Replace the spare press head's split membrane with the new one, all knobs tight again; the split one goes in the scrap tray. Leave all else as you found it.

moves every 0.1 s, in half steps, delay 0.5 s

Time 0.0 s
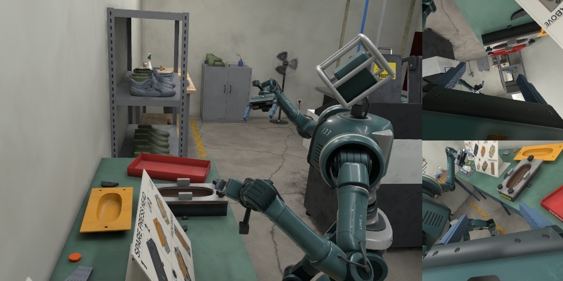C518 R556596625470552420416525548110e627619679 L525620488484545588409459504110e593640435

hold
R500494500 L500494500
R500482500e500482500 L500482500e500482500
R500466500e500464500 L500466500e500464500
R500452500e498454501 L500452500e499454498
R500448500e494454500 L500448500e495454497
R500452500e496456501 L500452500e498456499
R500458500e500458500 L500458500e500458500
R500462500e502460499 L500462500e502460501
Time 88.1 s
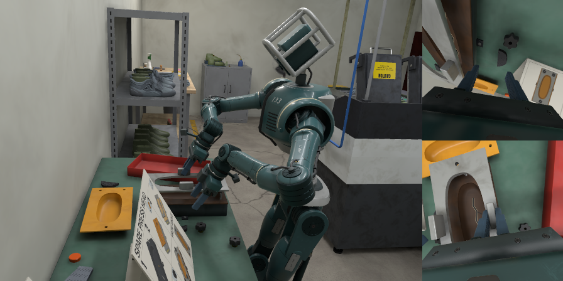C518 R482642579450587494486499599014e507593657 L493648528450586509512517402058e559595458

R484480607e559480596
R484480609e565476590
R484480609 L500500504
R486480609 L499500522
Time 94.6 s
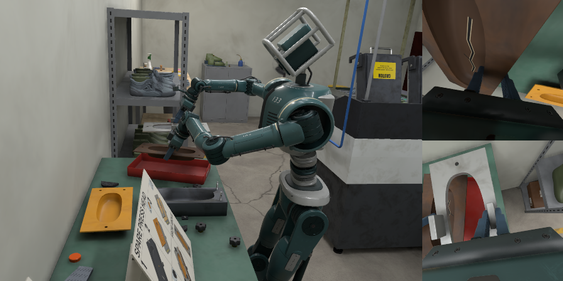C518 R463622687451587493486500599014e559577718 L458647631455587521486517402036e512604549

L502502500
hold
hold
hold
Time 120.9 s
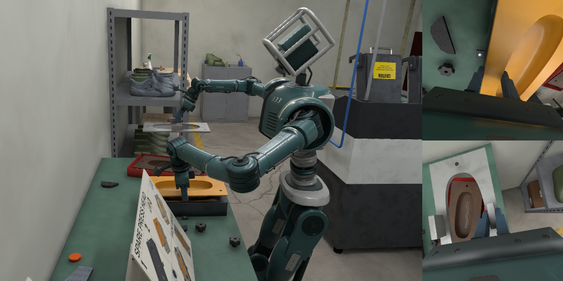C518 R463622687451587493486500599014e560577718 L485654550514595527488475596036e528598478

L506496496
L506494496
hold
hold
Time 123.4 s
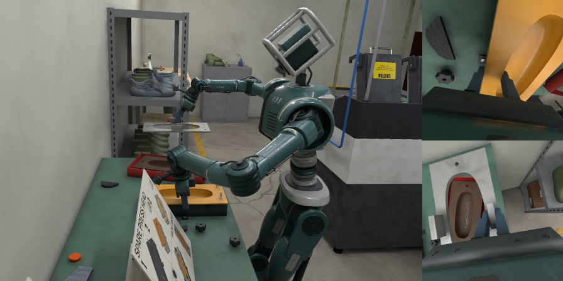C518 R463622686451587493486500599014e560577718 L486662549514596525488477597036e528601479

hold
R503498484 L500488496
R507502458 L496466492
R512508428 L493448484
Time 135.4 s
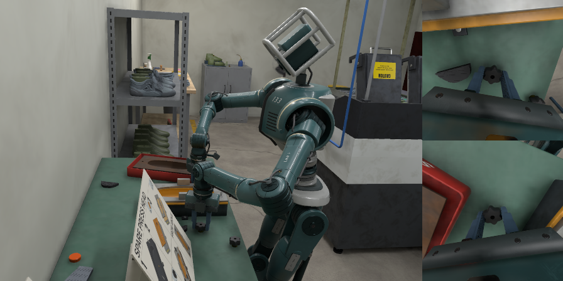C518 R496672602500600500562500421036e510590671 L501672525500600501598500482036e549608467

R538440451500466500500 L449414534500480500500
R542444447500464500500 L443418540500478500500
R544446446500462500500 L434432546500476500500
R544446446500462498500 L424450553500476500500
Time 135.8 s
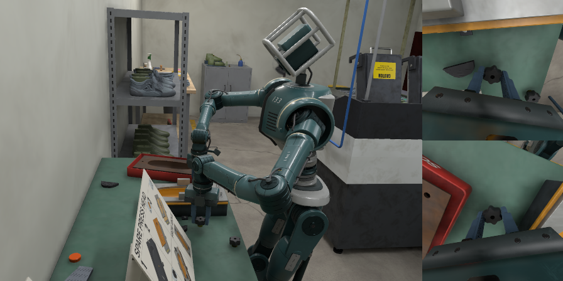C518 R498664600500600500565500424036e510586671 L499663526500600500599500485036e546606467

R542450449500464498500 L414472557500476500500
R540458451500466500500 L410490559500476502500
R533478461500472500500 L408498561500478502500
R523500473500480500500 L410500561500478502500
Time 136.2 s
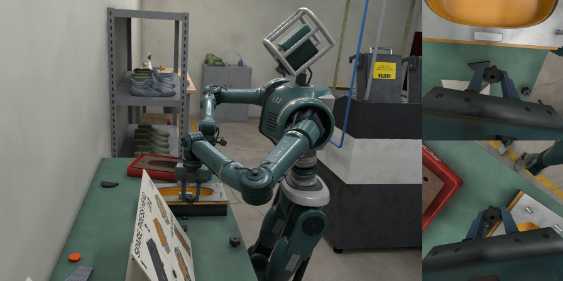C518 R506653591500600500580500440036e507581666 L489647533500600500600500498036e537604473

R510508488500490500500 L412502561500478502500
R504504496 L418508555500480502500
L435512542500486504500
L457514527500490504500
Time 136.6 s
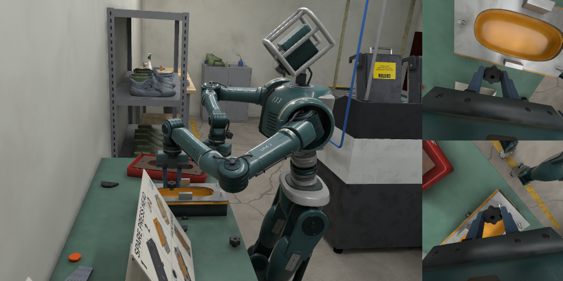C518 R514643581500600500593500463036e505576656 L471642545501600500599499516036e522603488

L478510513500494502500
L492506502
hold
hold
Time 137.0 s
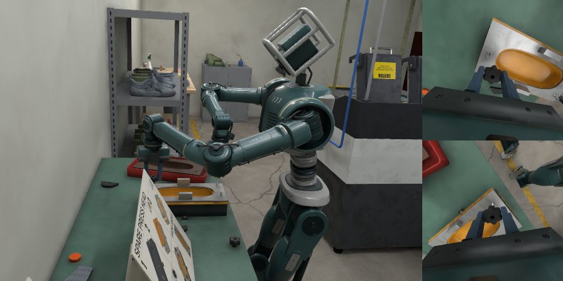C518 R517644579500600500595500469036e504576652 L452643557501600500595499531036e510599511

hold
hold
hold
R500512502 L502510502
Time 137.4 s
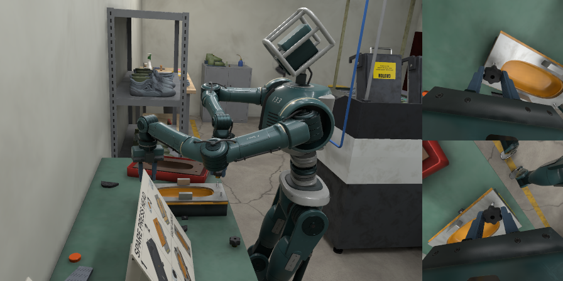C518 R517644579500600500595500469036e504576652 L449645559500600500594500534036e509598514

R502524502 L504520504
R502524502 L502522504
R502518500 L500518502
R500516500 L500514500
R500514500 L500512500
R500510500
L500504500
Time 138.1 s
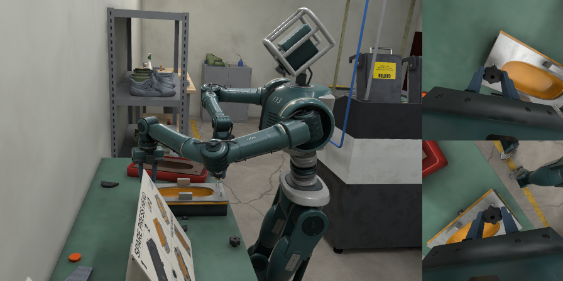C518 R517647579500600500595500469036e504578652 L450648559500600500594500534036e510600514

hold
hold
R500506500 L500506500
R500512500 L500512500
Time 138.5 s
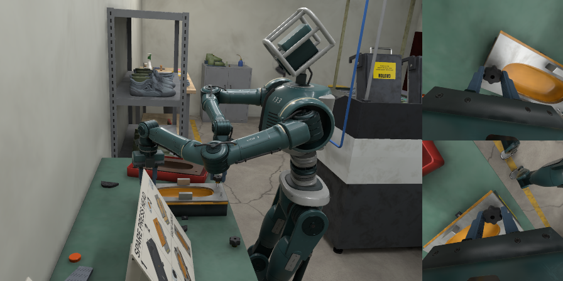C518 R517650579500600500595500469036e504580652 L450650559500600500594500534036e510600514

R500514500 L500514500
R500512500500506500500 L500512500500508500500
R502508502500544500500 L502508502500544500500
R502508502500586500500 L502506502500586500500
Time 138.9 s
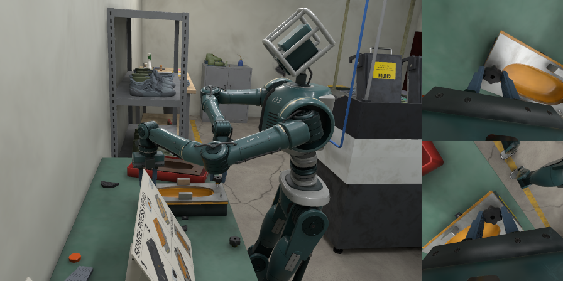C518 R517651579500600500595500469036e505580651 L450651559500600500594500534036e510601514

R502508502500606500500 L502506502500608500500
R502508500498612500500 L502506502500612500500
R502508500498612500500 L502506502500612500500
R502508500500612500500 L502506502500612500500
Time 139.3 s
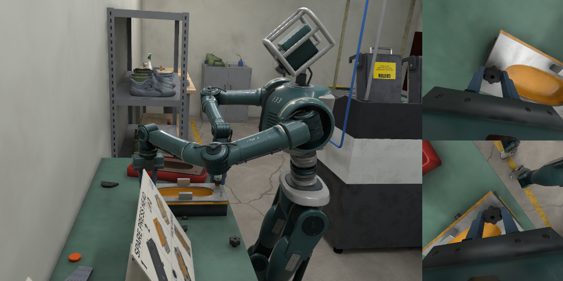C518 R517652579500600500594500465036e505581651 L450653559500600500596500529036e510601515

R502508502500612500500 L502506502498612500500
R502508502500612502500 L502506502498612500500
R502508502500612502500 L502506502498614500500
R502508500500612500500 L502506502498614500500
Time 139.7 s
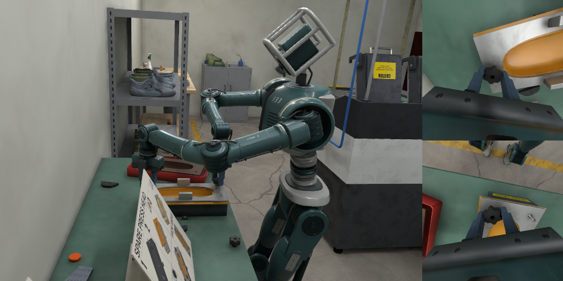C518 R517652579500600500544500410036e505584652 L450653559500600500590500456036e510599514

R502510500498612500500 L502506502498612500500
R502510502498612500500 L502506502498612498500
R502510502500614500500 L502506504498614498500
R502510502500614500500 L502506504498614500500
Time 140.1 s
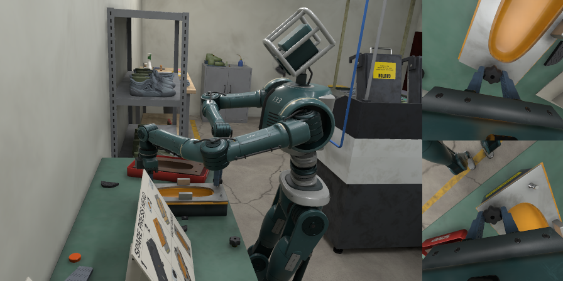C518 R517652579499600500466500406036e505587653 L450653559500600500530500405036e509597513

R502510502500612502500 L502506504498612500500
R502510502500612502500 L502506504498614500500
R502510502500612502500 L502506504498614500500
R502510502500612502500 L502506504498612500500
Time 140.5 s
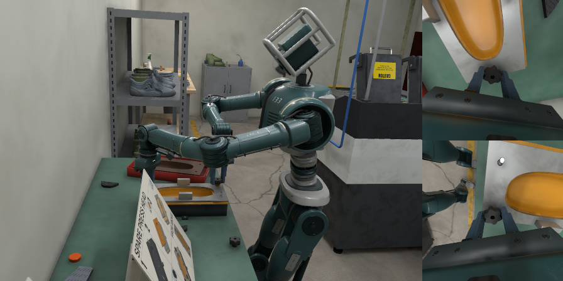C518 R517652579500600500409500459036e506591653 L450653559500600500452500412036e509595512

R502510502500612502500 L502506504498612500500
R502510502500612502500 L502506504498614500500
R502510502500612502500 L504506504500614500500
R502510502500612500500 L504506504500612500500
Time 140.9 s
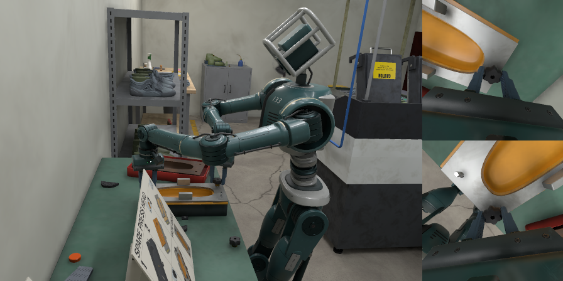C518 R517652579500600500412500547036e508597653 L450653559500600499401500484036e508593512

R504510502502614500500 L504506504500612500500
R504510502502614500500 L504506504498614498500
R504510502500612500500 L504506504498614498500
R504510502500604500500 L504506504500606498500
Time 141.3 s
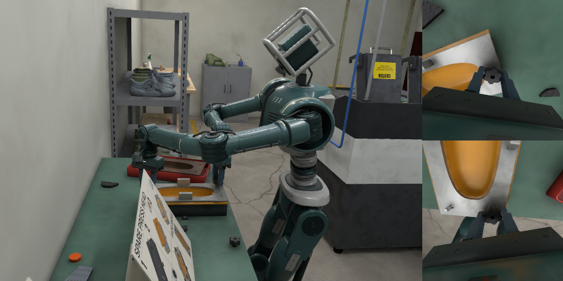C518 R517652579500600500463500593036e509601654 L449653559500600499414500552036e508591512

R504510502500568500500 L504506504500568498500
L504506502500528500500
hold
hold
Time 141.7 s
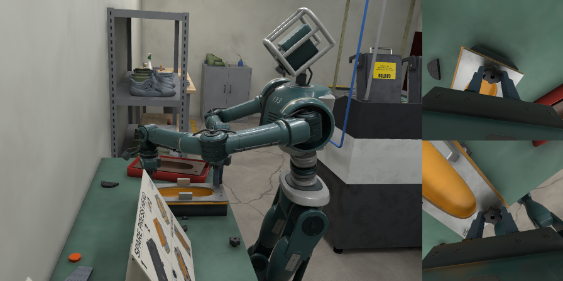C518 R517652579500600500542500591036e511607653 L449653559499600499478500597036e508590512

R504510502502500498514 L504506502498500498514
R504510502502500498511 L504506502498500498511
hold
L500500500
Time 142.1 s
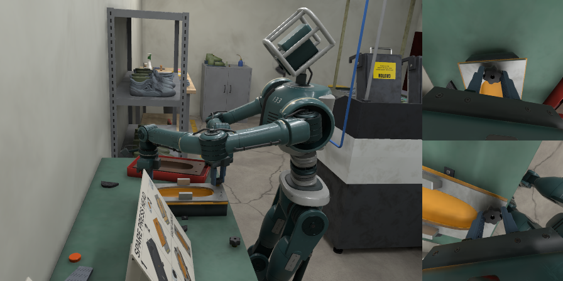C518 R517652579500600500574500567036e513611653 L449653559499600500518500598036e508590511

R500500500500494500500 L500500500500492500500
R500500500500456500500 L500500500500456500500
R498500500498414500500 L500500500502414502500
R498498500498394500500 L500500500502394502500e500512500
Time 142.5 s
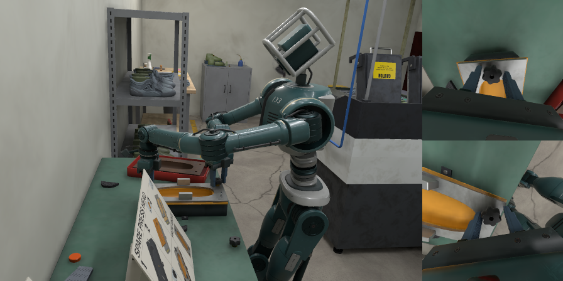C518 R517654579501600501574499568047e513611653 L450654559500600499518501598047e508590512

R500498500500390500500 L500500500500390500500
R500500500500390500500 L500500500500388500500
R500500500500390498500 L500500500500388500500
R500500500500390498500 L500500500502390500500
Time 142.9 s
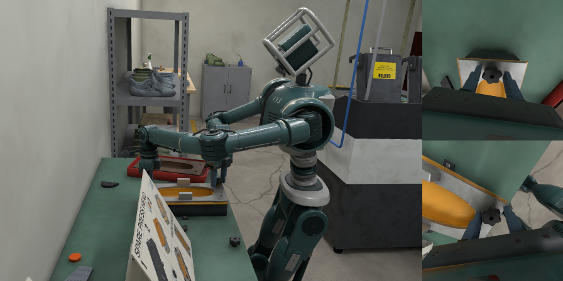C518 R517654579500600500550500587047e512609653 L450654559500600499487501599047e508590512

R500500500500388500500 L500500500502390500500
R500500500500388500500 L500500500500390500500
R498498500500390500500 L500500500500388500500
R500500500500390498500 L500500502500390502500
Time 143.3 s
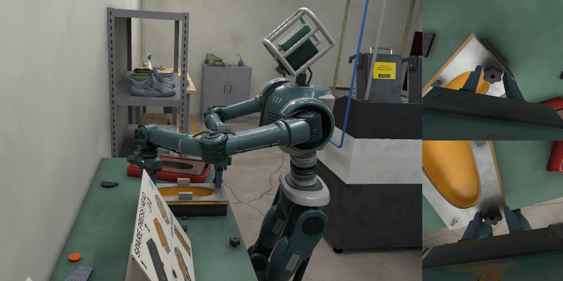C518 R517654579500600500482500598047e510604653 L450654559500600499426501567047e508592512

R500500500500390498500 L500500500500390500500
R500500500500390500500 L500500500502390500500
R500498498500390500500 L500500500502388500500
R500498500500388500500 L500500500500388500500
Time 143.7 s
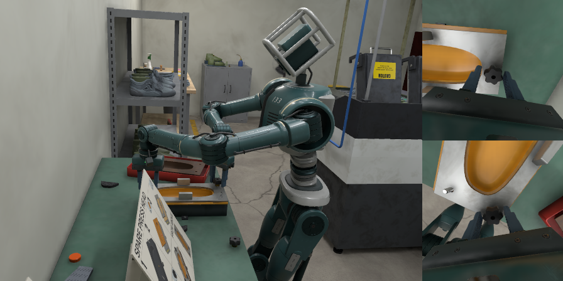C518 R517654579499600500416499555047e508598654 L450654559501600499400501493047e508593512

R500500500500388498500 L500500500500390500500
R498500500500390498500 L500500500500390500500e504514502
R498500500500390500500 L500500500500388500500
R500500500500390500500 L500500500500388500500
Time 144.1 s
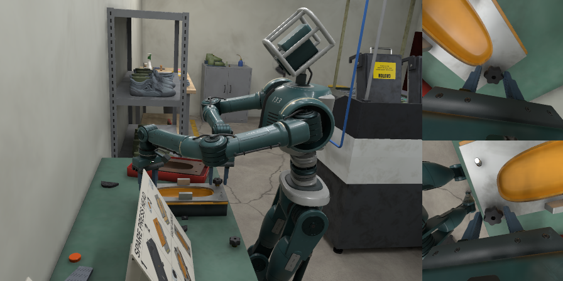C518 R517653579499600500402499478047e507593653 L450654559501600500436500423047e508594513

R502500500502388500500 L500498500500390502500
R500498500502388500500 L500500500500390500500
R498498500500390500500 L500500500502388500500
R500500500500390498500 L500500500502390500500
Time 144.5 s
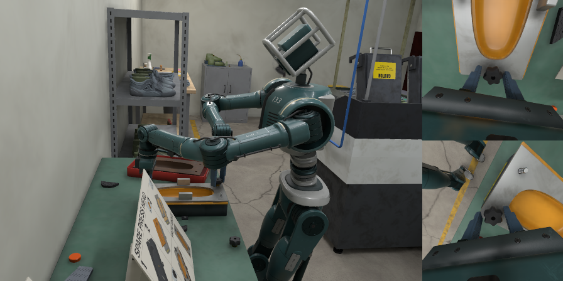C518 R517653579500600499457499410047e506588653 L450654559501600500521500402047e509597513

R500500500500390498500 L500500500500390500500
R500500498500390500500 L500500500500390500500
R500500500500396500500 L498500500500396500500
R500500500502432500500 L498500500500434500500
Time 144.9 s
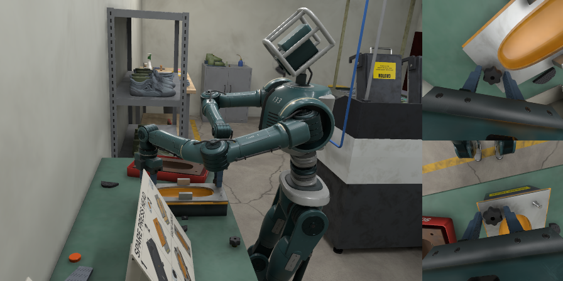C518 R517653579500600500526500403047e505585652 L450653559501600500579500439047e509598513

L500500500500474500500
R500500500500496500500
R500500500500500500460 L500500500500500500460
R500500500500500500460 L500500500500500500460
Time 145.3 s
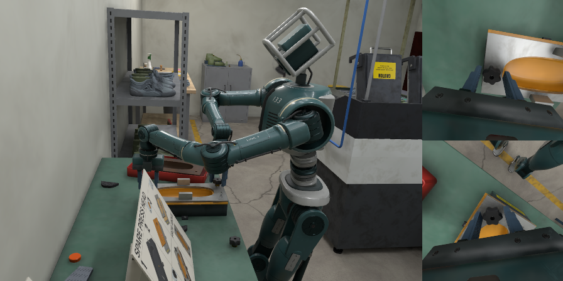C518 R517653579500600500587500451047e505582652 L450653559500600500599500514047e510600514

R500500500500500500460 L500500500500500500460
R500500500500500500463 L502500500500502500463
R500500500500508500500 L502500500500508500500
R500500500500546500500 L502500500500546500500
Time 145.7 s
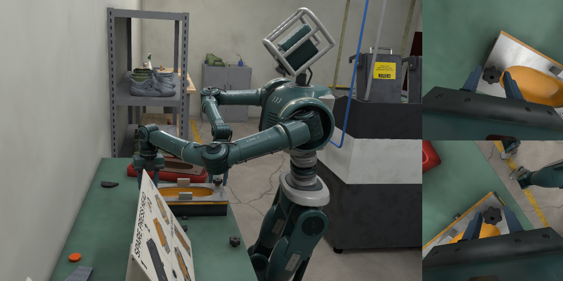C518 R517653579500600500595500470047e505581651 L450653559500600500594500534047e510601514

R500500500498586500500 L502500500500586500500
R500500500498606502500 L502500500498606500500
R500500500500610502500 L502500500498610500500
R500500500500612500500 L502500500498612500500
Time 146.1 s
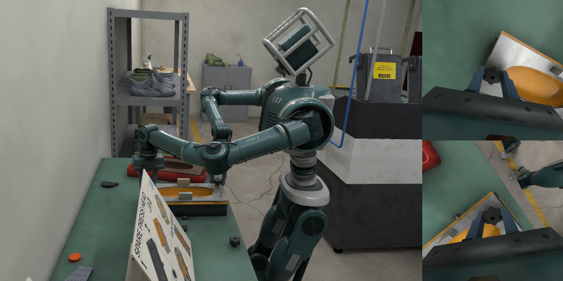C518 R517653579500600500595500470036e505581651 L450653559500600500594500533036e510601514

R500500500500612502500 L502500500498612500500
R500500500500610502500 L500500500498612500500
R500500500500610502500 L500500500498612500500
R500500500500612502500 L500500502498610500500
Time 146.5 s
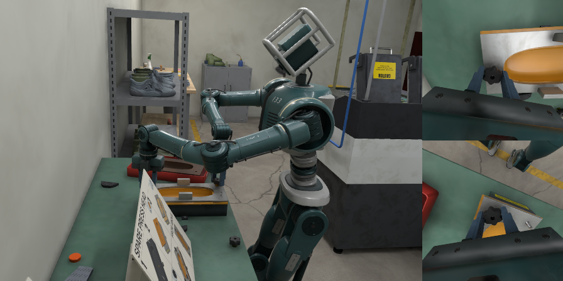C518 R517653579500600500561500421036e505583652 L450653559500600500597500474036e510599513

R500500502500612502500 L500500502498610500500
R502502502500610502500 L500500502498612500500
R502502502500610502500 L500500502498612500500
R502502502500612502500 L500500502498612500500
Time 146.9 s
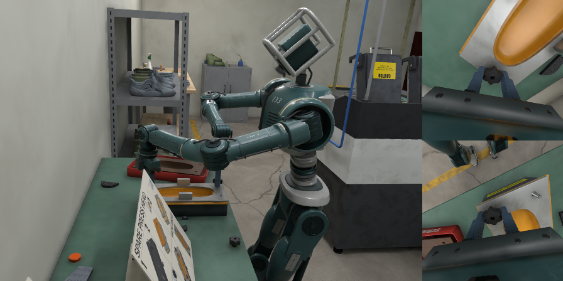C518 R517653579500600500485500401036e505586652 L450653559500600500548500412036e509597512

R502502502500612502500 L500502504498612500500e498500506
R502502502500610502500 L500502504498612502500
R502502502500610502500 L500502504498610502500
R502502502500610502500 L502502504498612502500
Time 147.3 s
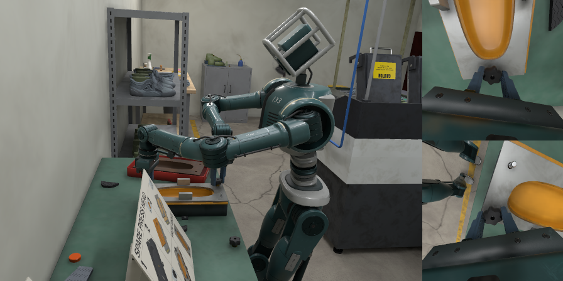C518 R517653579500600500413500451036e506591653 L450653559501600500460501408036e508594512

R502502502500610502500 L502502506498612500500
R502502502502612502500 L502502506498612500500
R502502502502612502500 L502502506500612500500
R504502502502610502500 L504502506500612500500
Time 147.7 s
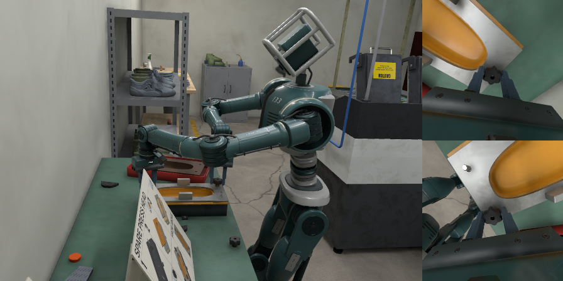C518 R517653579500600500402500519036e507595653 L450653559501600500410501456036e508594512

R504502502502610502500 L504502506500612500500
R504502502502610502500 L504502506500612500500
R504502502502610502500 L504502506500612500500
R504502502502610500500 L506502504500610500500
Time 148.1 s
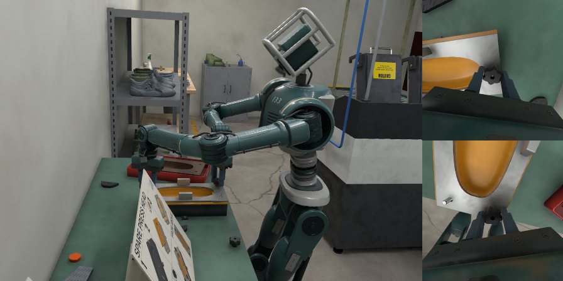C518 R517653579501600500455501589036e509601654 L449653559500600499410501543036e508592512

R504502502502604500500 L506502504498604500500
R504502502502566500500 L506502504498568500500
R504502502502524500500
hold
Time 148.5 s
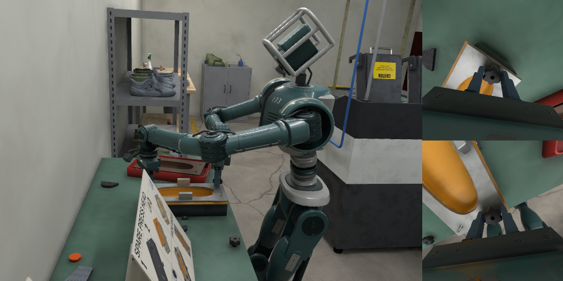C518 R517653579500600499524501597036e511605654 L449653559499600499459500591036e508591512

L506502502500500498500
hold
hold
R504502502502500500514 L506502502500500498514
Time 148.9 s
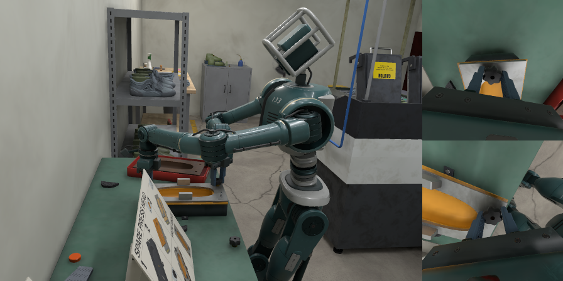C518 R516653579500600500574500567036e513610653 L449653559499600500518500598036e508590511

R504502502502500500511 L506502502500500498511
hold
hold
R500500500500492500500 L498500500500492500500
R500500500500454498500 L500498500500454500500
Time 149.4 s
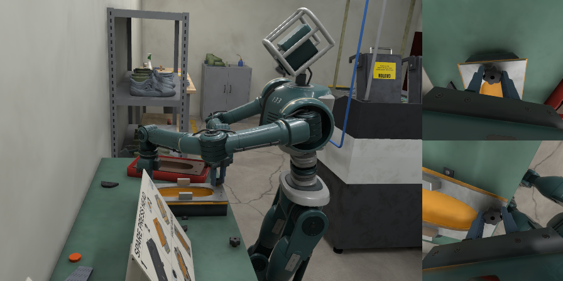C518 R517653579500600500575500567040e513611653 L449653559499600500518500598036e508590511

R500500500500414498500 L500498500500414500500
R498500500500394500500 L500500500500394500500
R500500500500390500500 L500502500500390500500
R500500500500388500500 L500500500500388500500
